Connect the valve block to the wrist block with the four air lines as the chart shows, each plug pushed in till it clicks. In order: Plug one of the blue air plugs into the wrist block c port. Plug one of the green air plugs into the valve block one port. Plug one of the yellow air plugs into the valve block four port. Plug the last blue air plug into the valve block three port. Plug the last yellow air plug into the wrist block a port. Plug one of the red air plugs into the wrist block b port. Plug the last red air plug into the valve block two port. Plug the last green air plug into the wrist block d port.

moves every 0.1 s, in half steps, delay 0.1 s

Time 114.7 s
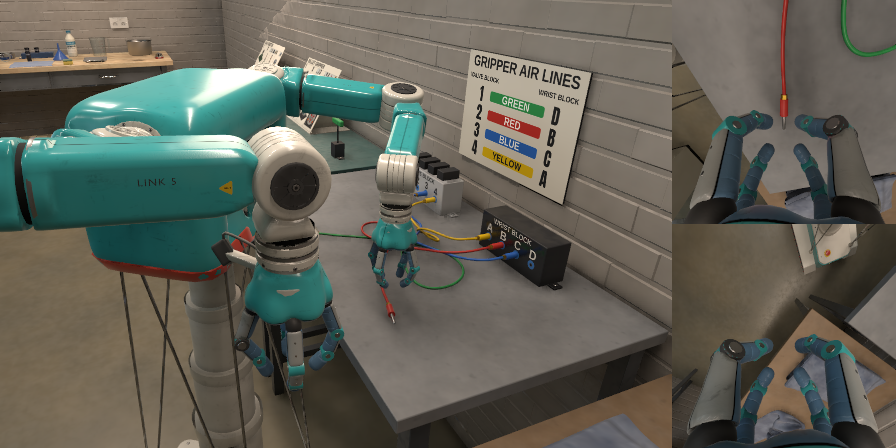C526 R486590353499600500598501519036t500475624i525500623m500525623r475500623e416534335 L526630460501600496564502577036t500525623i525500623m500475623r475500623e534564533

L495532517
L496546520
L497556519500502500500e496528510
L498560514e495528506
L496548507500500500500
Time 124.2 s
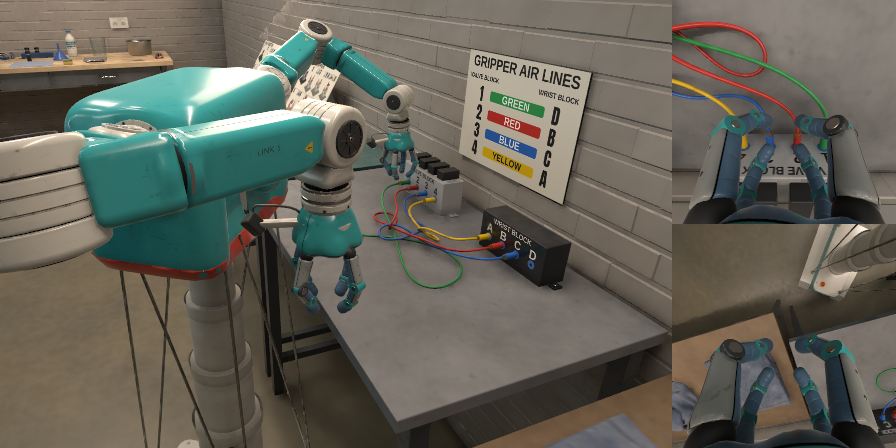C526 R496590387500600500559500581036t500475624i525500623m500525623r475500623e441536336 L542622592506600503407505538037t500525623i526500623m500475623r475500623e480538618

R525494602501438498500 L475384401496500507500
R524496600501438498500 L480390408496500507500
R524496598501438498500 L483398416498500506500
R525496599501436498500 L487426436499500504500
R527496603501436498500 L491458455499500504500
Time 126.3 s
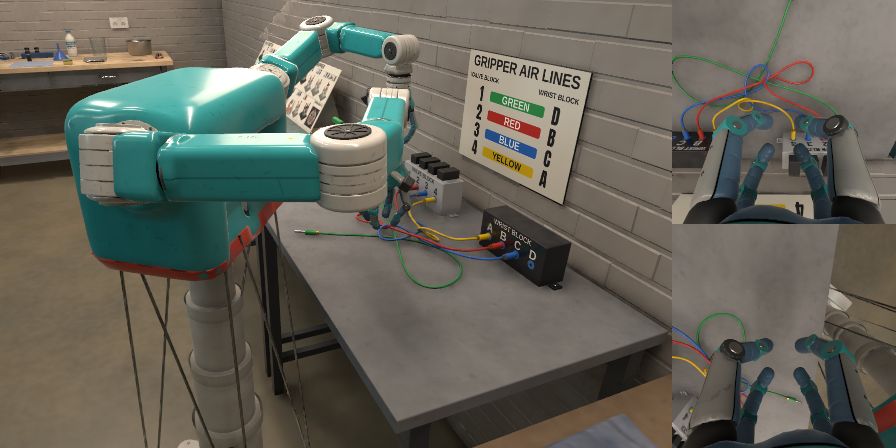C526 R520602469499600504408497540036t500475624i525500623m500525623r475500623e502551397 L535590563499600500407499537036t500525623i525500623m500475623r475500623e485535615

B500500508
B499500518
B499500528
R494496503499498499500 L494496503 B499501537
R497498503 B498502544
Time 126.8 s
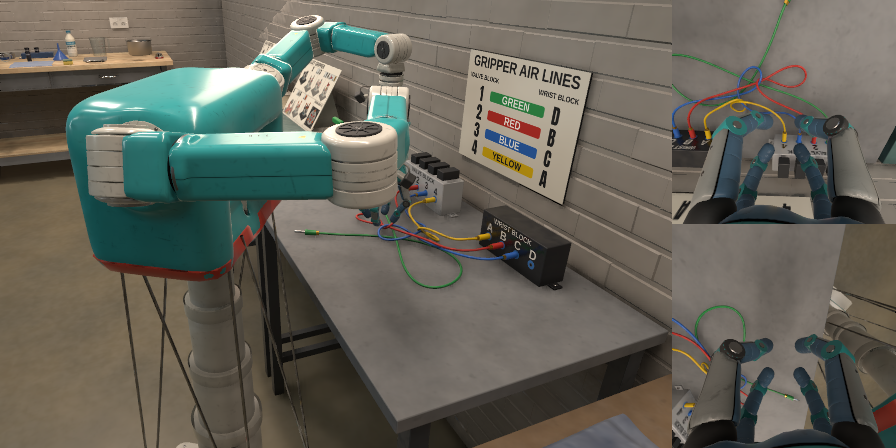C526 R519602474499600503406497535036t500475624i525500623m500525623r475500623e505551400 L529590568499600500405499532036t500525623i525500623m500475623r475500623e479535616

L499498501 B498504552
B498505559
R498496501 B498507565
B497509570
L500498503 B497511575
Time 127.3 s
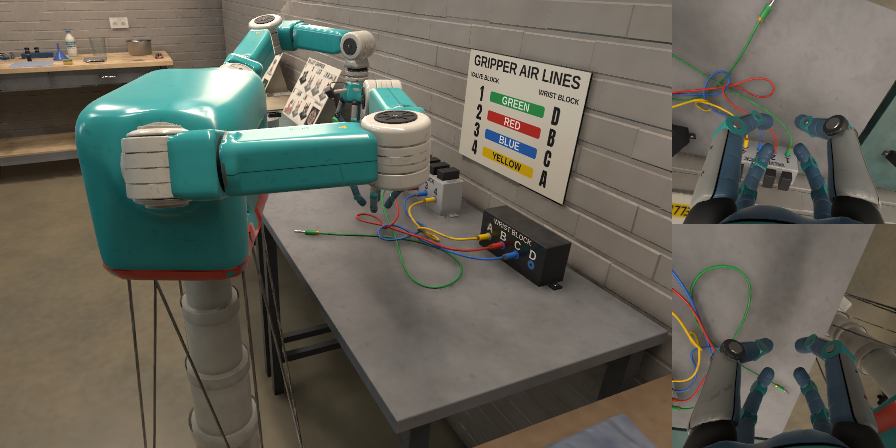C526 R518602490498600503401498514036t500475624i525500623m500525623r475500623e518551414 L508590585499600500401499512036t500525623i525500623m500475623r475500623e450534621

R498498501 B496513578
B495516576
B494518577
B494521578
R500496500 B494524579
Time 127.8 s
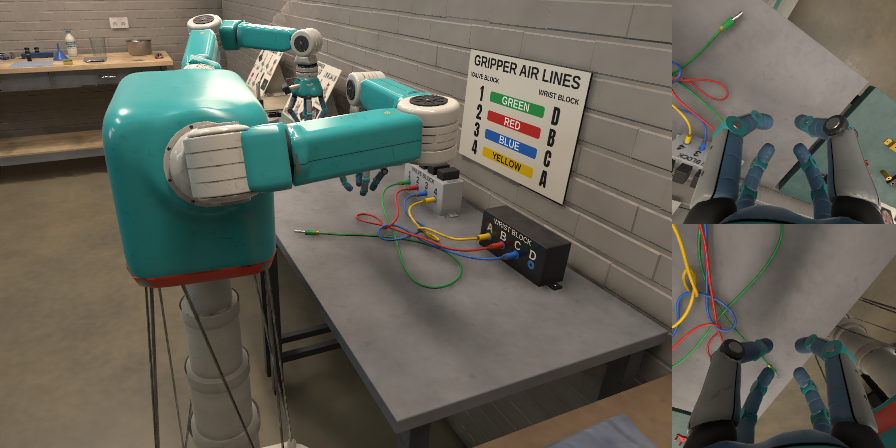C526 R511602513498600502401498485036t500475624i525500623m500525623r475500623e533551440 L474590600499600500402499482036t500525623i525500623m500475623r475500623e408534618

L498496501 B495527574
B495529568
B495532567
B496534564
B497536564
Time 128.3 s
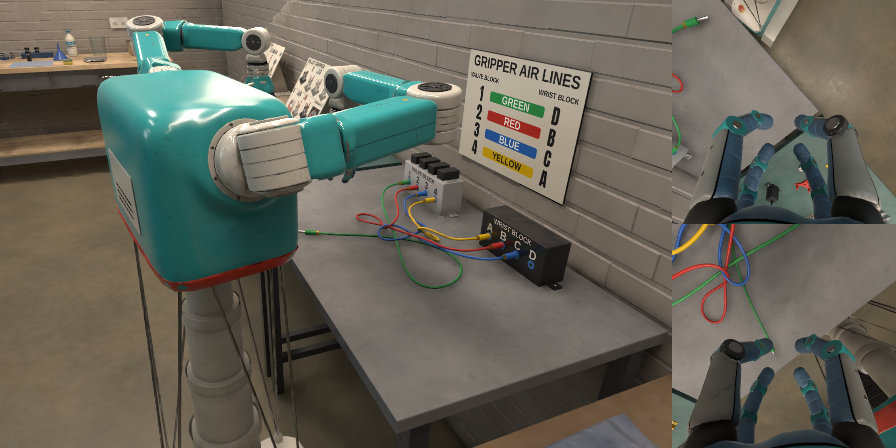C526 R499602530497600501408498460036t500475624i525500623m500525623r475500623e539551466 L441590604499600499409499458036t500525623i525500623m500475623r475500623e371534604

B499537560
R500498500 B501539554
B503540545
L500498502 B505542525
B505544508
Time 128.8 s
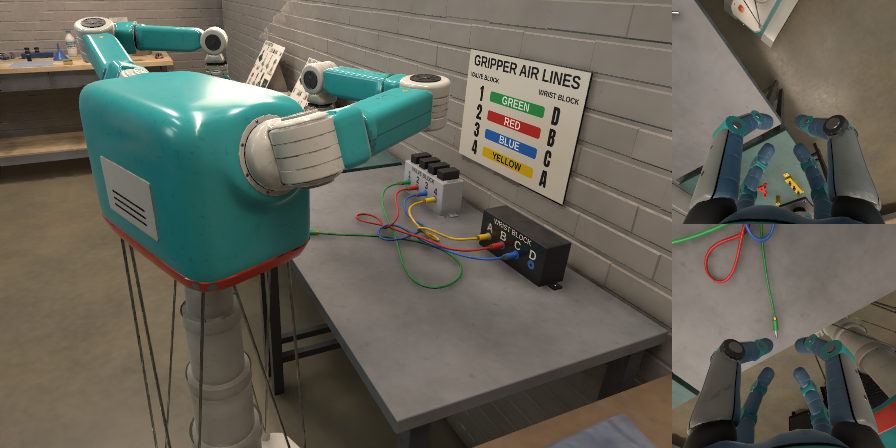C526 R487602540497600501418498442036t500475624i525500623m500525623r475500623e539551487 L415590602500600499420499440036t500525623i525500623m500475623r475500623e346534587

L504496499 B504544499
R501496496
hold
hold
L500498500
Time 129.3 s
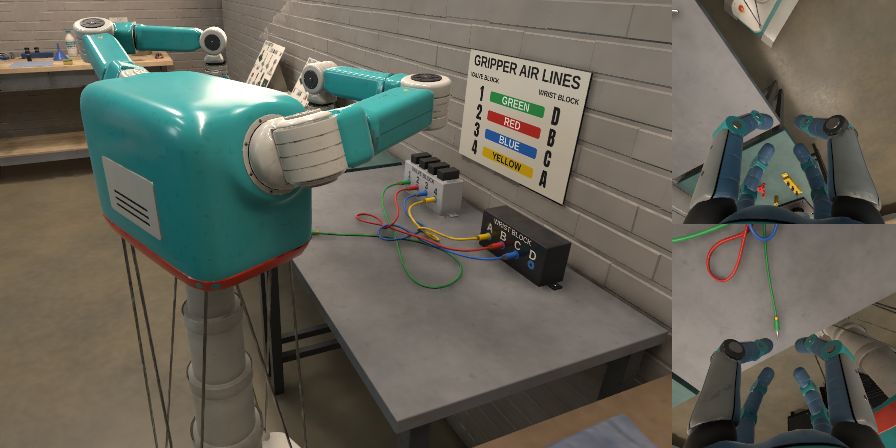C526 R487602541497600501419498442036t500475624i525500623m500525623r475500623e539551488 L415590602500600499420499440036t500525623i525500623m500475623r475500623e345534586

hold
hold
hold
B500500500 E497500
E481500
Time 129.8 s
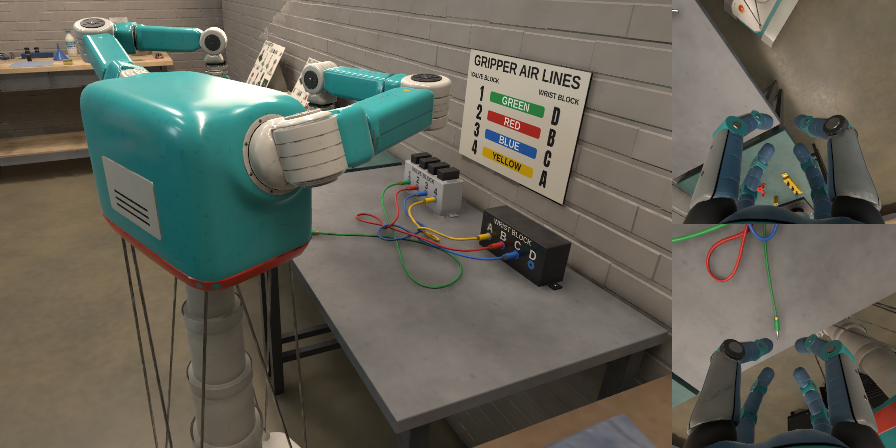C526 R487603541497600501419498442036t500475624i525500623m500525623r475500623e539551488 L415590602499600499420499440036t500525623i525500623m500475623r475500623e345535586

L494496497 E453500
R503498496500502500500 L504498499500502500500 E420500
R506500499 E390500
E367500
R494496497 L494496497 E353500
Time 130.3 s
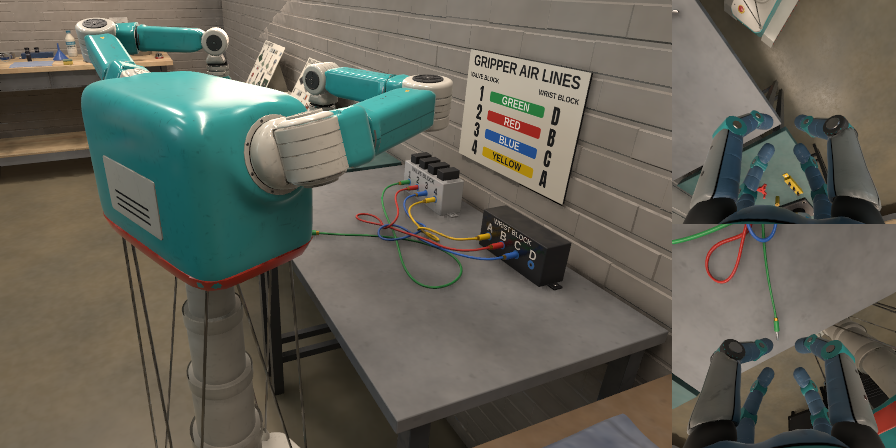C526 R488603541497600500418497443036t500475624i525500623m500525623r475500623e539551488 L416590603499600499419499441036t500525623i525500623m500475623r475500623e345535587

R494496500 L493496498 E351500
R499498503500498500500 L497498499500498500500 E360500
E379500
E408500
E443500
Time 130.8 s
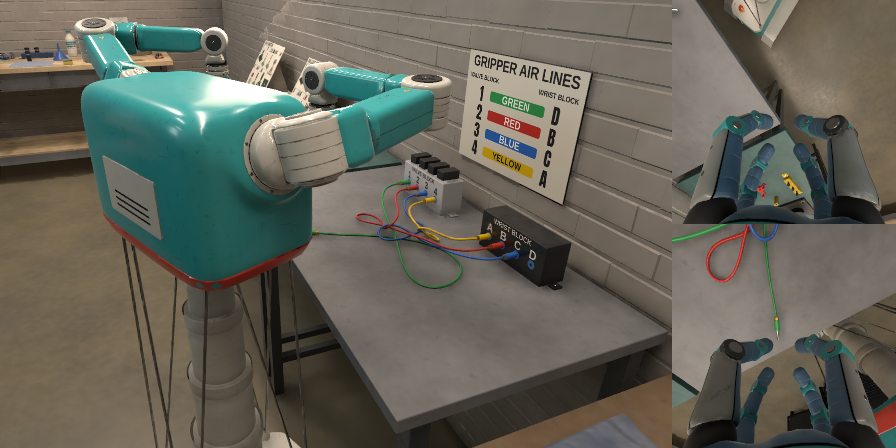C526 R488603541497600500419498442036t500475624i525500623m500525623r475500623e539551488 L416590603499600499420499440036t500525623i525500623m500475623r475500623e345535587

hold
hold
hold
hold
hold
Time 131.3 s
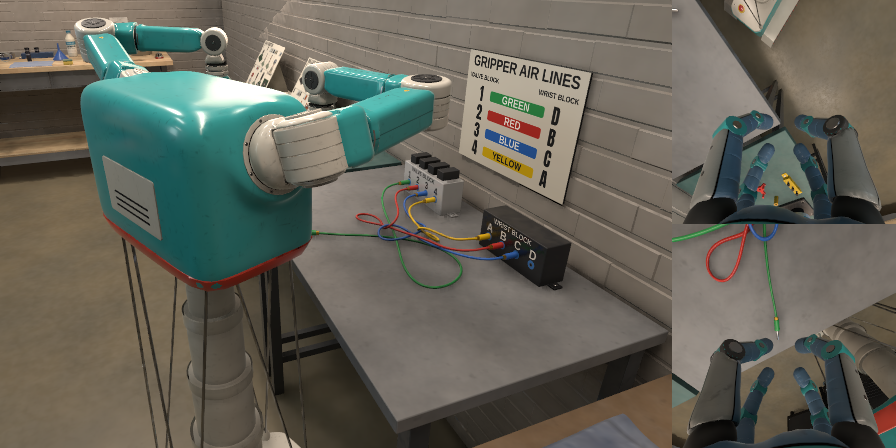C526 R487603541497600500419498442036t500475624i525500623m500525623r475500623e539551488 L415590603499600499420499440036t500525623i525500623m500475623r475500623e345535587

hold
R496496503
R492500507
R486522513500498500500
R481550519500496500500
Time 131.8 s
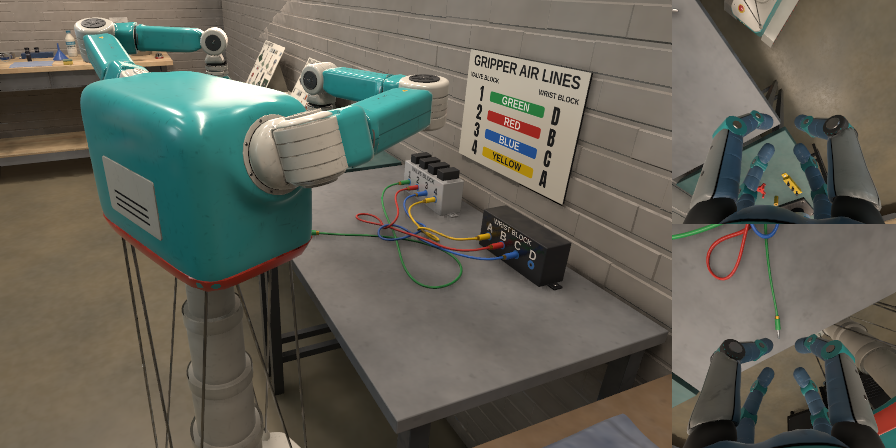C526 R486604542497600501419498442036t500475624i525500623m500525623r475500623e538551489 L415590602499600499420499440036t500525623i525500623m500475623r475500623e345535587

R478578520
R479592518500498500500
R484586514502498501500
R489570508503498499500
R494544503
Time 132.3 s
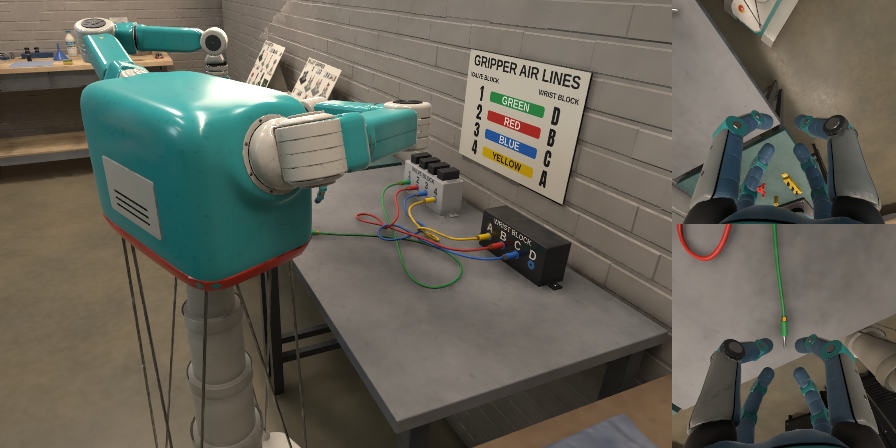C526 R482626547496600500420497440036t500475624i525500623m500525623r475500623e532563493 L415590603499600499420499440036t500525623i525500623m500475623r475500623e345535587

R495520502500498500500
R497506501
hold
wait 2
R503504495
R508514493
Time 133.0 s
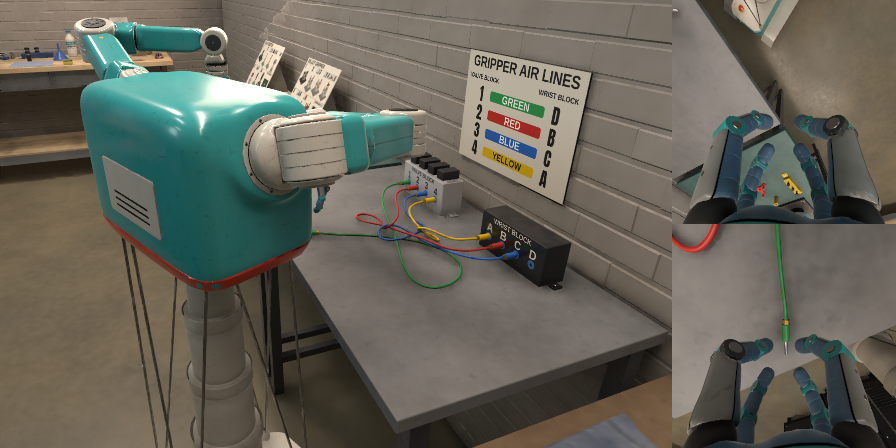C526 R481631548497600500421498439036t500475624i525500623m500525623r475500623e530567494 L415590602499600499420499440036t500525623i525500623m500475623r475500623e345535587

R514530494
R518544496
R516556495500498500500e504526493
R512558495e499526493
R505548496
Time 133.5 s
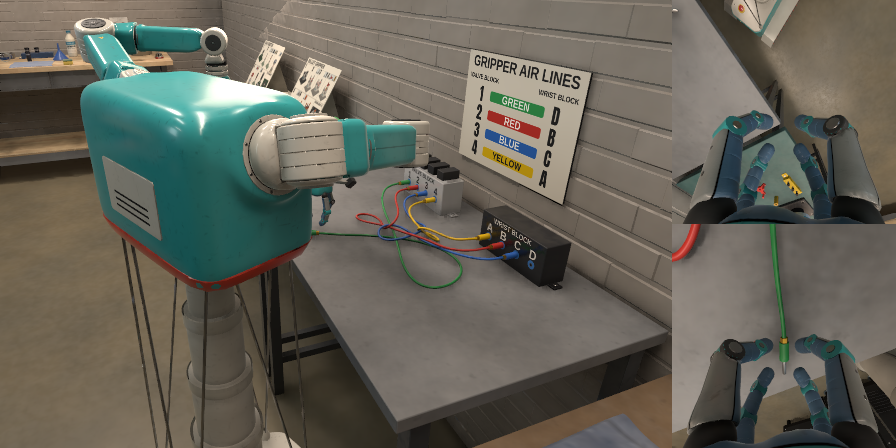C526 R485641547497600500421498438036t500475624i525500623m500525623r475500623e532573492 L415590602499600499420499440036t500525623i525500623m500475623r475500623e345535587

R499530497
R498514499
R498502499
R498500499
hold
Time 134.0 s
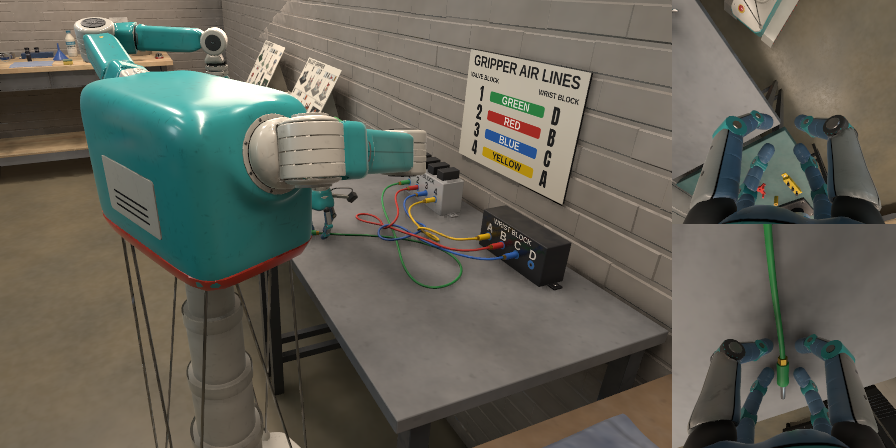C526 R485649546497600500422498438036t500475623i525500623m500525623r475500623e531577491 L415590602499600499420499440036t500525623i525500623m500475623r475500623e345534587

hold
Rt500509500i491500500m500491500r509500500
Rt500513500i488500500m500488500r512500500
Rt500513500i487500500m500487500r513500500
Rt500508496i489500495m500488495r512500495
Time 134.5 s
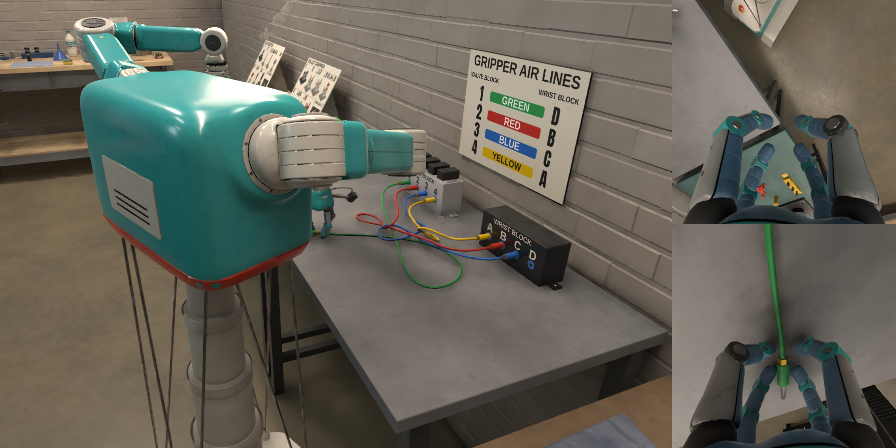C526 R485649546497600500422498438024t500482624i519500623m500519624r481500624e531577491 L415590602499600499420499440036t500525623i525500623m500475623r475500623e345534587

Rt500519488i472500482m500470481r530500481
Rt500520488i474500482m500470480r531500480
Rt500522486i470500478m500465475r535500475 L498496499
Rt500526481i466500471m500460467r540500467
Rt500525482i467500472m500461468r539500468
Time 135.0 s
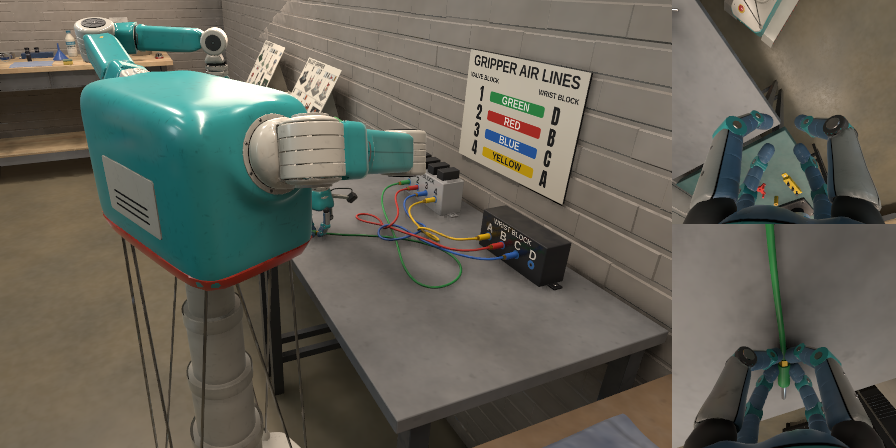C526 R485649546496600500422498438012t500490622i510500621m500515623r485500623e531577491 L415590602499600499420499440036t500525623i525500623m500475623r475500623e345534587

R500490500t500523483i469500474m500463470r537500470
R500480500t500522484i470500476m500464472r536500472
R501464498t500519488i475500482m500469478r531500478
R502448496500502500500t500515491i479500486m500473483r527500483
R508442493500508500500i479500487m500474484r527500484
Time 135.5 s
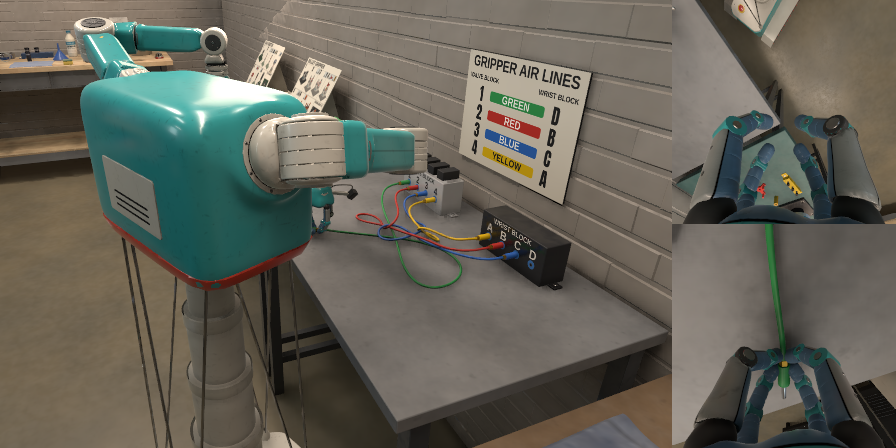C526 R485646546497600500422498438011t500490622i510500621m500515623r485500623e532575491 L415590603499600499420499440036t500525623i525500623m500475623r475500623e345534586

R517446484500516500500t500515491i480500487r526500484
R530460473500528500500
R547476462500542500500t500514492i481500488m500475485r525500485
R564488452500556500500
R575494442499568502500i482500489m500476486e567494433
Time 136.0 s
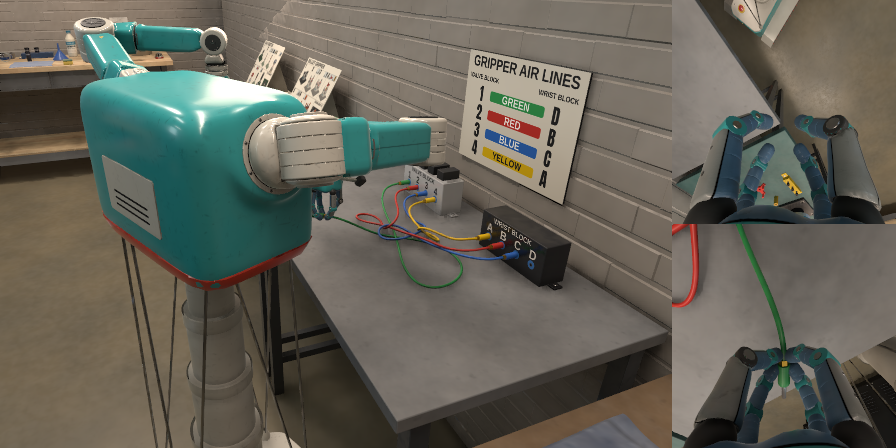C526 R492634541497600502410498456012t500490622i510500622m500515624r485500624e541569486 L415590603499600499420499440036t500525623i525500623m500475623r475500623e345534586

R583496437501574503500t500513492r524500486
R585498432502576501500
R585496429502578501500t500512493i483500490m500477487r523500487
R583496428502578501500
R583494428502578501500
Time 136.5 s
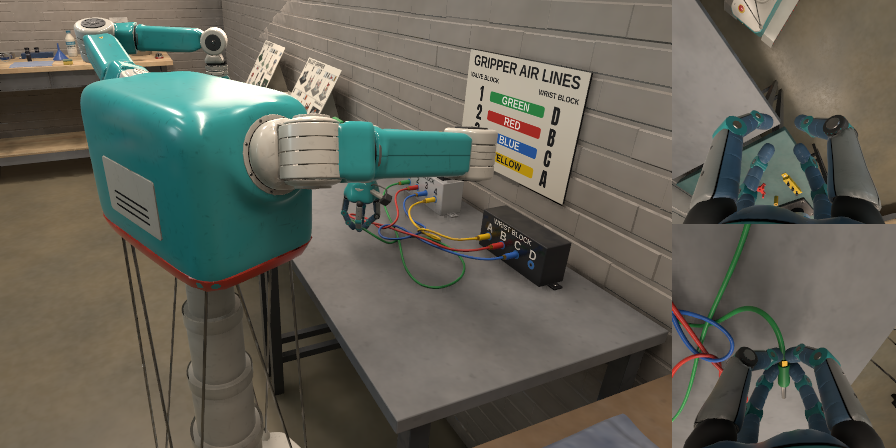C526 R515634523497600505403496524012t500490622i510500622m500515624r485500624e558568463 L415590602499600499420499440036t500525623i525500623m500475623r475500623e345535586

R585496429500578500500
R586496430500578500500
R585498429502578501500
R582498430502578501500
R582500430501578498500e505478412
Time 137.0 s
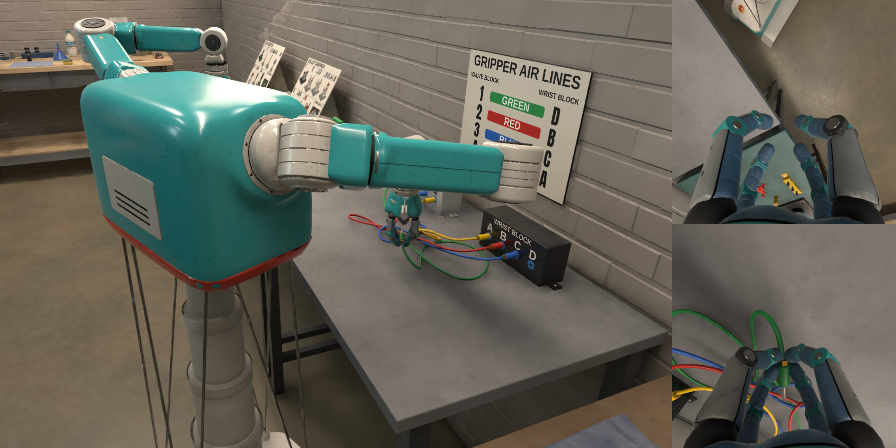C526 R538634503501600508445494583012t500490622i510500622m500515624r485500624e566567434 L415590603499600499420499440036t500525623i525500623m500475623r475500623e345535586

R582498435501576498500m500478488r522500488
R583498437501574498500
R590500445501568498500
R593504456501560498500t500511494i484500491
R590510475501548498500
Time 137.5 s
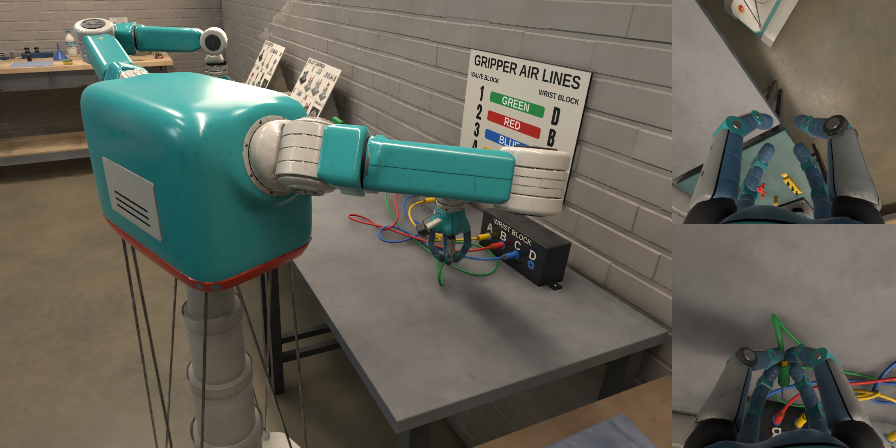C526 R561635486507600506513493599012t500490622i510500622m500515624r485500624e566561413 L415590602499600499420499440036t500525623i525500623m500475623r475500623e345535586

R583520492501534498500
R571522506500520500500m500479488r521500488
R559516513501508498500i484500490m500478487r522500487
R539508512501502498500t500510494i485500491m500479489r520500489
R522500505
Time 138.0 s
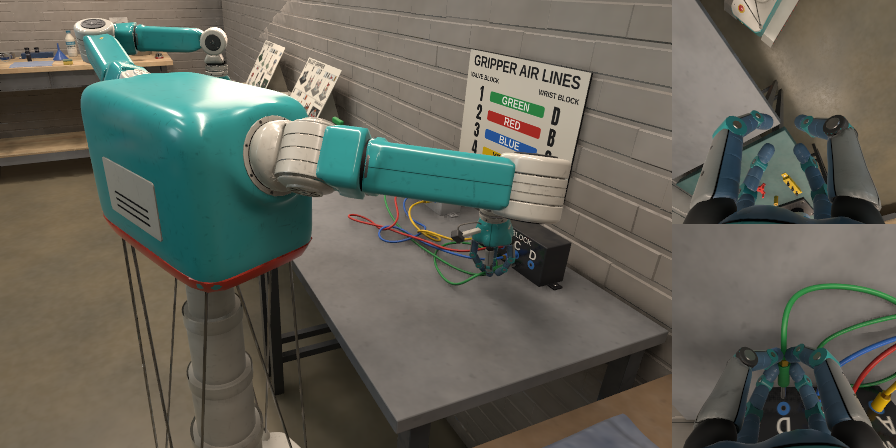C526 R583640483509600504540493591012t500490622i510500622m500515624r485500624e565564413 L415590602499600499420499440036t500525623i525500623m500475623r475500623e345535586

R510496503m500480489
hold
Ri486500492
hold
hold
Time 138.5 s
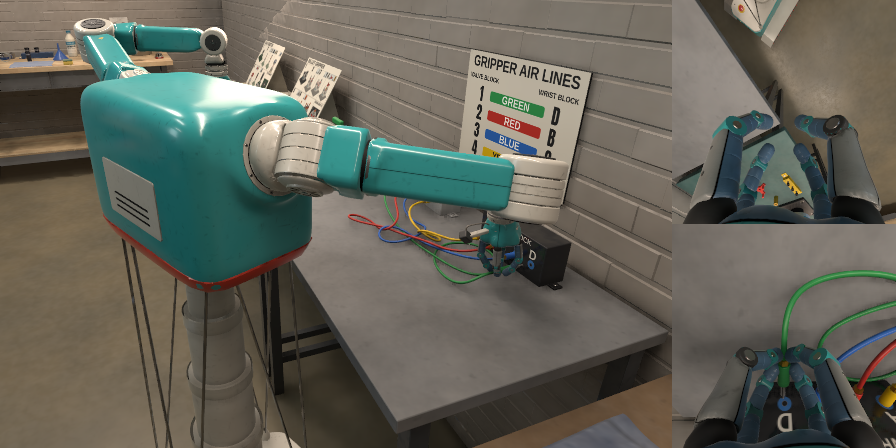C526 R586640484509599504540492591012t500490622i510500622m500515624r485500624e566565415 L415590602499600499420499440036t500525623i525500623m500475623r475500623e345535586

hold
R503498499
R506498501499498502500
R509498505
R512498507499498502500
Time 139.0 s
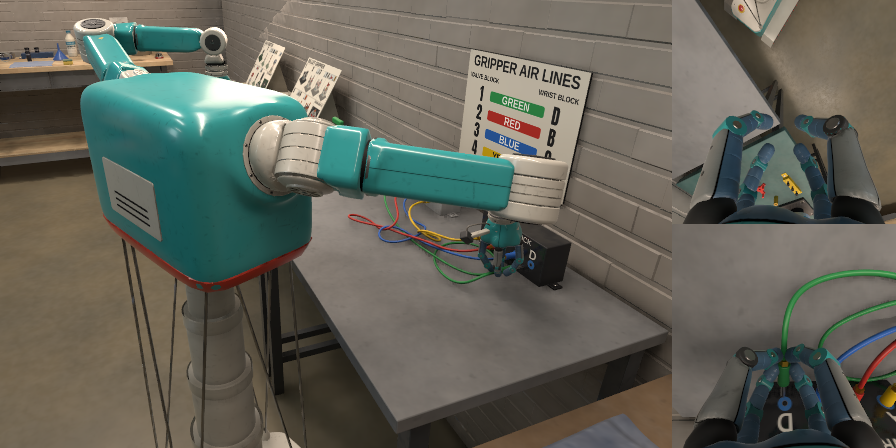C526 R587641485509600504540493591012t500490622i510500622m500515624r485500624e566565415 L415590602499600499420499440036t500525623i525500623m500475623r475500623e345535586

R517500507498498504500
R518500509
R516498508500498500500
R515496506500498500500
R514496503
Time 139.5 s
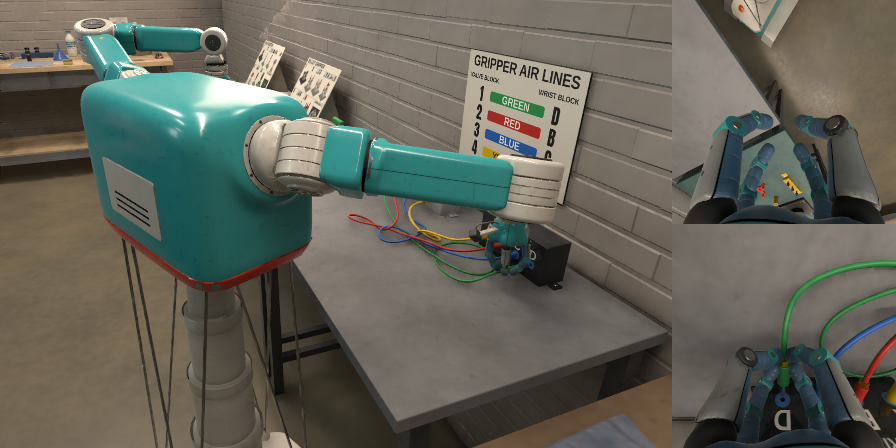C526 R591641487507600503538495592012t500490622i510500622m500515624r485500624e566567419 L415590603499600499420499440036t500525623i525500623m500475623r475500623e345535586

R514496503
R513496505
R513496505
R513494505
R517494507t500512493i483500490m500477487r522500487
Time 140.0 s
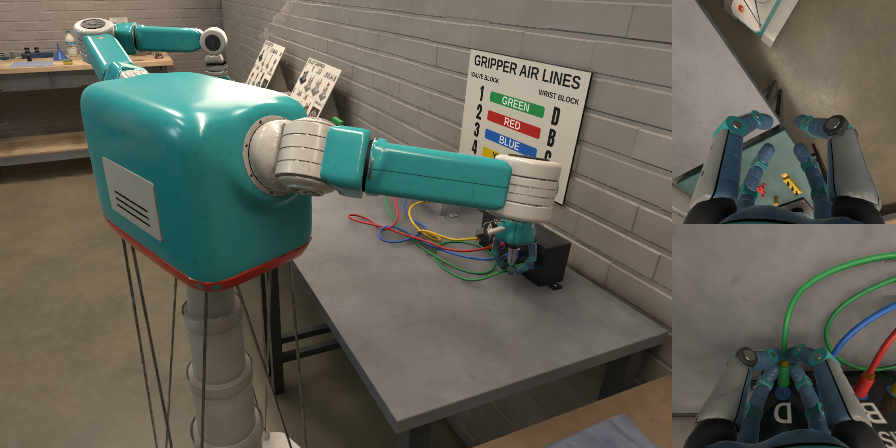C526 R595641488506600503538495592012t500490622i510500622m500515624r485500624e566567422 L415590602499600499420499440036t500525623i525500623m500475623r475500623e345535586

R519494508t500513492i481500488m500475485r524500485
R520494506t500515491i479500486m500473483r526500483
R523492508
R526494511502500496500
R528494510r526500484
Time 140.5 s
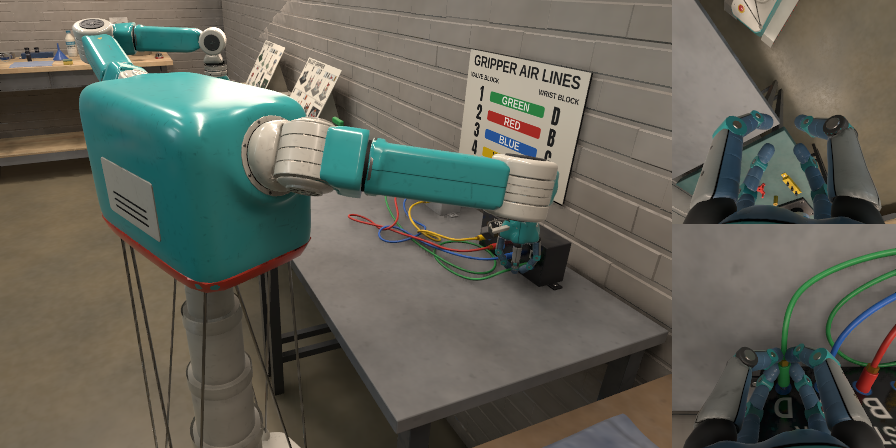C526 R597641489505600502538496593012t500490622i510500622m500515624r485500623e566568424 L415590602500600499420499440036t500525623i525500623m500475623r475500623e345535586

R528494510
R522494509
hold
R520494508502500496500t500514491i480500487m500474484r525500484
hold
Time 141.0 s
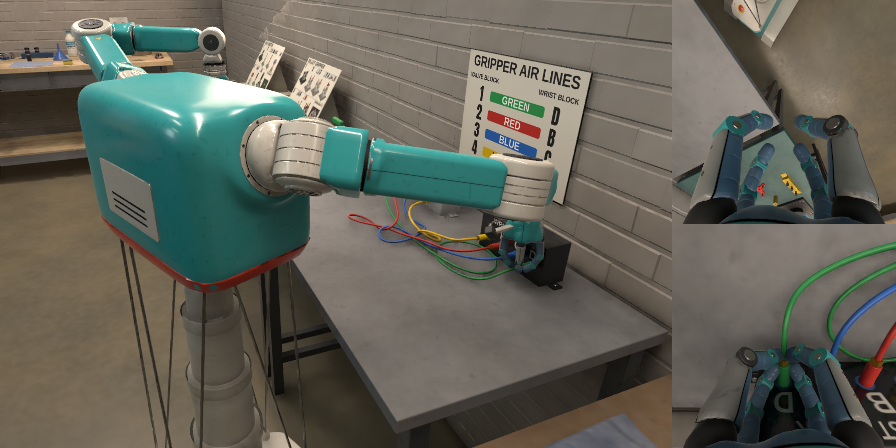C526 R599641490506600503538495592012t500490622i510500622m500515624r486500624e566569426 L414590602500600499420499440036t500525623i525500623m500475623r475500623e345535586

hold
R512492507
R504492502
R496492498
R490492497
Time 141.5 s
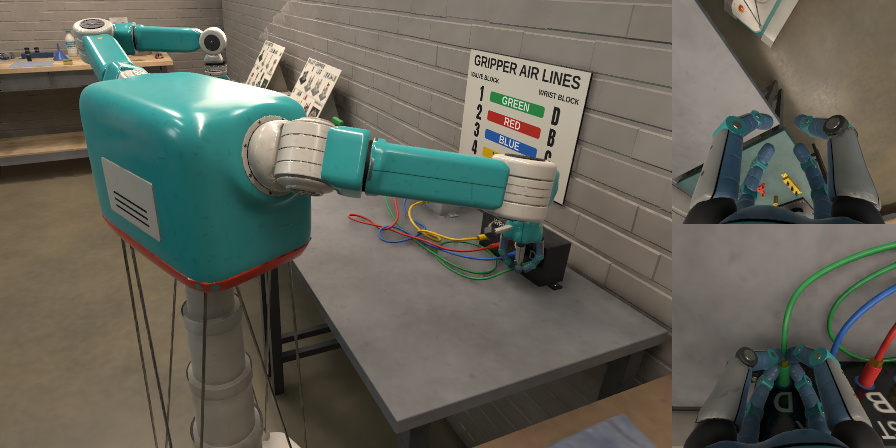C526 R599641490507600503538495592012t500490622i510500622m500515624r486500624e566568425 L415590602499600499420499440036t500525623i525500623m500475623r475500623e345535586

R490494497
R490494497i480500487r526500484
Rt500514491m500473483
Rr526500483
Rr526500484
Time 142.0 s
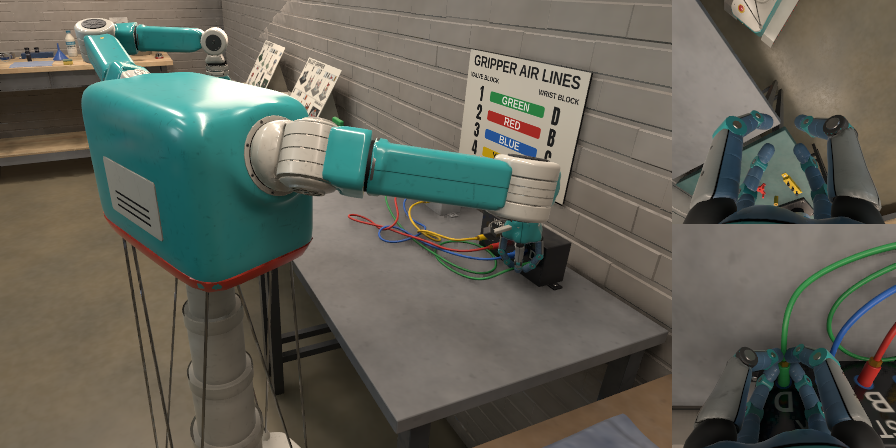C526 R599641489508600503538494592012t500490622i510500622m500515624r485500624e566568423 L416590603499600499420499440036t500525623i525500623m500475623r475500623e345535586

R488494496t500508495i488500492m500481489r518500489
R487494495t500495499i503500498m500497496r503500496
R483496493t500486501i513500501m500508499r492500499
R481492492t500485501i515500502m500509499r490500499
R480480492t500488502i514500503m500509500r490500500
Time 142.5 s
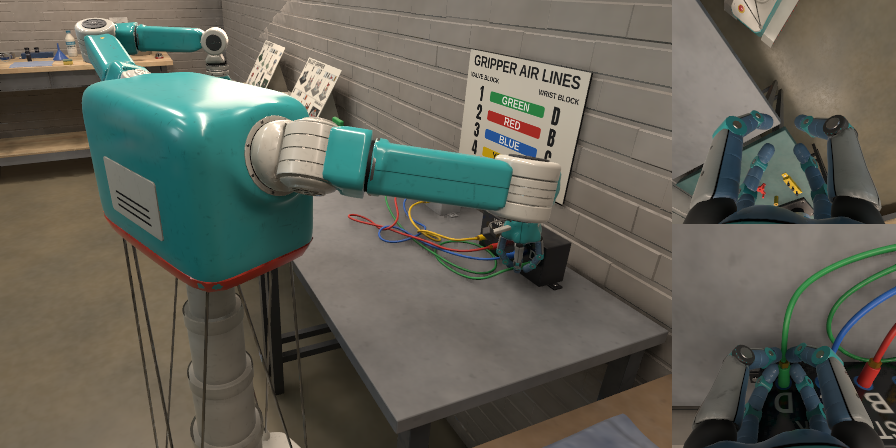C526 R598641489507600503538494592019t500485622i513500621m500518623r483500623e566568423 L416590603499600499420499440036t500525623i525500623m500475623r475500623e345535586

R481470490t500496500i506500501m500505500r495500500
R463450485499500502500t500499500
R441426476498500504500t500501500m500500501r501500500
R417398465497500505500m500499500
R403384456497500505500m500499500e489432444
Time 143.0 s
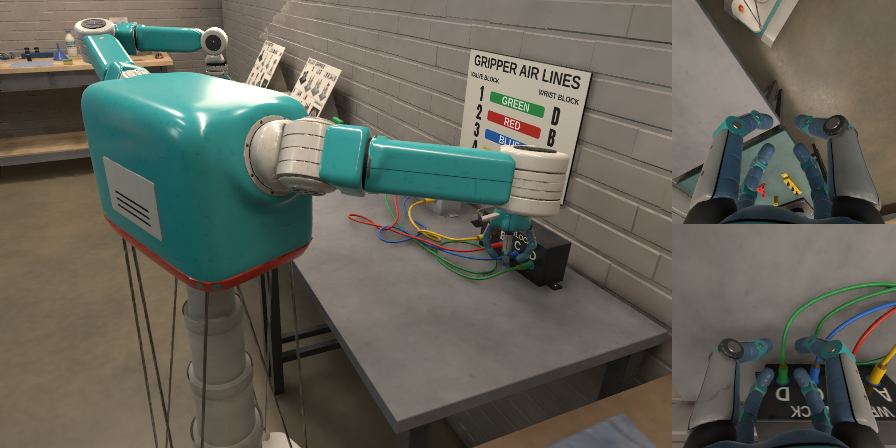C526 R588630486506600503538495592037t500475623i525500623m500525623r475500623e566561415 L415590603499600499420499440036t500525623i525500623m500475623r475500623e345535586

R407388458496500507500e486432450
R415404464498500508500
R431432473498500508500
R449456480497500505500
R470478489
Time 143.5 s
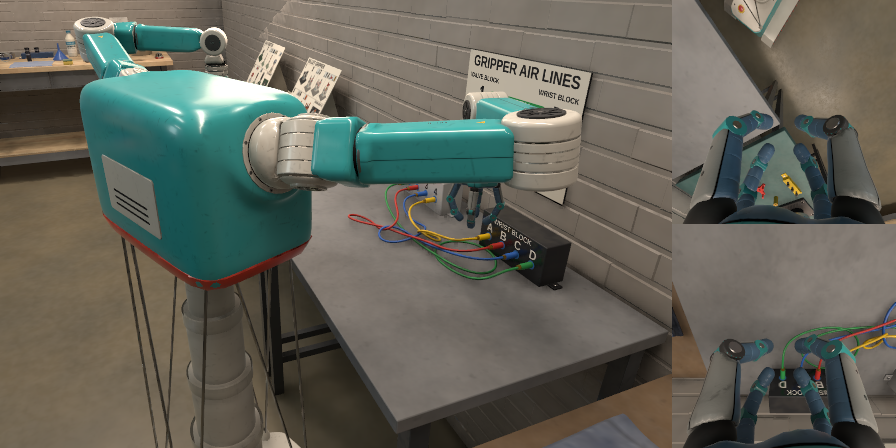C526 R565604476501600501538498593036t500475623i525500623m500525623r475500623e562546403 L415590602499600499420499440036t500525623i525500623m500475623r475500623e345534587

R487490495
R494496499499500502500
hold
hold
hold
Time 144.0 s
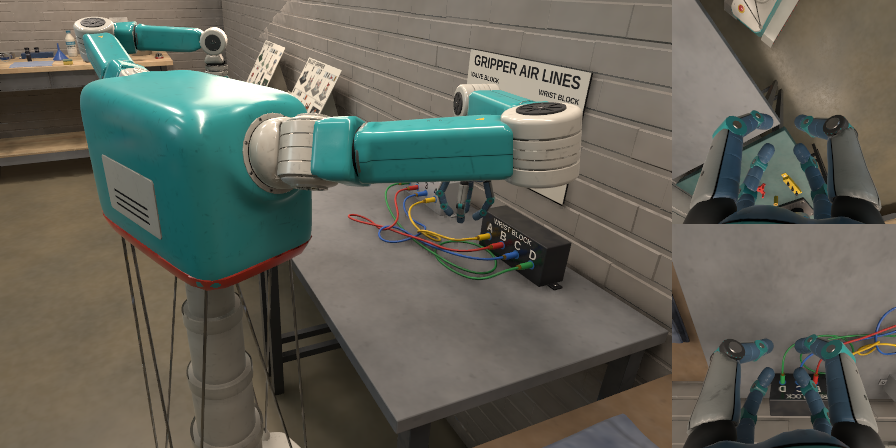C526 R560602475500600500538500593036t500475623i525500623m500525623r475500623e562545402 L415590602499600499420499440036t500525623i525500623m500475623r475500623e345534586

hold
hold
hold
hold
hold
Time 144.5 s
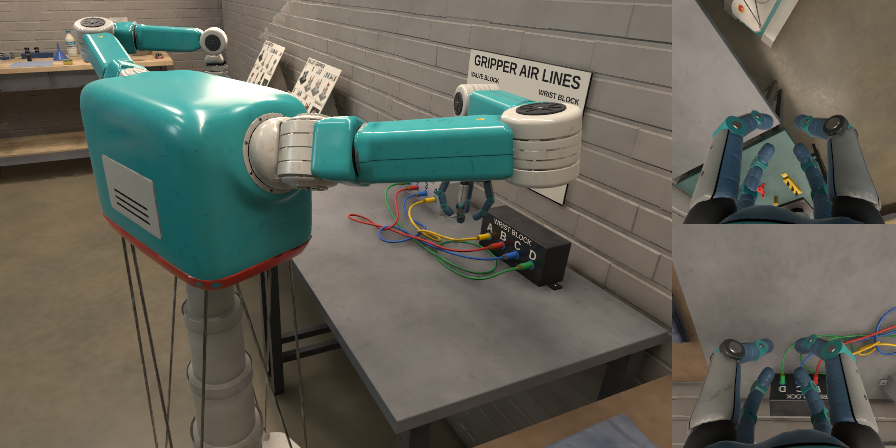C526 R560602475500600500538500593036t500475623i525500623m500525623r475500623e562545402 L415590602499600499420499440036t500525623i525500623m500475623r475500623e345534586

hold
hold
hold
hold
hold
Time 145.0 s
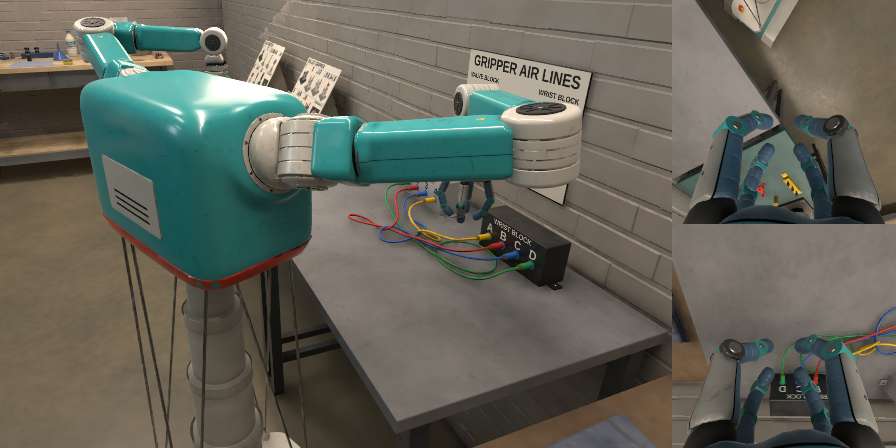C526 R560602475500600500538500593036t500475623i525500623m500525623r475500623e562545402 L415590602499600499420499440036t500525623i525500623m500475623r475500623e345534586

done
